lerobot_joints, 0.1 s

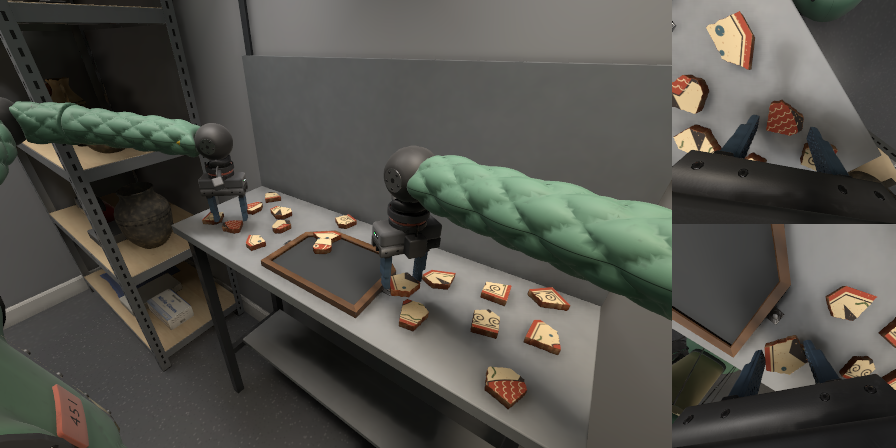R joints 105 50 -99 123 100 -88 19, 626 -171 887, -1 -1 -100, 80 -60 0, 54. L joints 121 67 -120 126 -81 82 94, 606 343 860, 0 0 -100, -63 77 -1, 67. Torso joints 473. Base. Camera 187 -370 1286, 67 54 -51, 62 -78 -2
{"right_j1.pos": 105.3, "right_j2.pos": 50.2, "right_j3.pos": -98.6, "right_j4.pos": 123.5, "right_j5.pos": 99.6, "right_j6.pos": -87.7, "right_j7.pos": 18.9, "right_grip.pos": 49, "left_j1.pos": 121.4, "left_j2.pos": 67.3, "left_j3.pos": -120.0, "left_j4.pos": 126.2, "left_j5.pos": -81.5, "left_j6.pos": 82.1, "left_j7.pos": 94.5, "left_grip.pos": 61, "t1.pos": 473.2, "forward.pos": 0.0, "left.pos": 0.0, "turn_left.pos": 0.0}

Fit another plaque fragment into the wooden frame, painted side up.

{"right_j1.pos": 106.4, "right_j2.pos": 45.3, "right_j3.pos": -100.1, "right_j4.pos": 120.6, "right_j5.pos": 100.4, "right_j6.pos": -85.8, "right_j7.pos": 46.6, "right_grip.pos": 40, "left_j1.pos": 121.6, "left_j2.pos": 67.8, "left_j3.pos": -120.1, "left_j4.pos": 126.6, "left_j5.pos": -81.5, "left_j6.pos": 82.4, "left_j7.pos": 94.7, "left_grip.pos": 61, "t1.pos": 472.7, "forward.pos": 0.0, "left.pos": 0.1, "turn_left.pos": 0.0}
